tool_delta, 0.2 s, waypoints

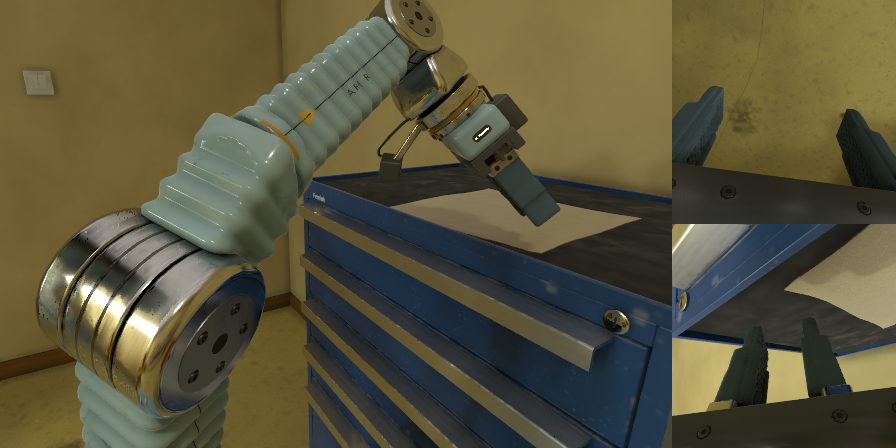R 210 106 428, 69 72 -4, 6 0 100, 30. L -708 192 421, 0 100 0, -87 0 -50, 94. Camera 1126, 0 29 96, 100 0 0

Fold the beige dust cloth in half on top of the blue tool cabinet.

R511508545497507503500 L500499500
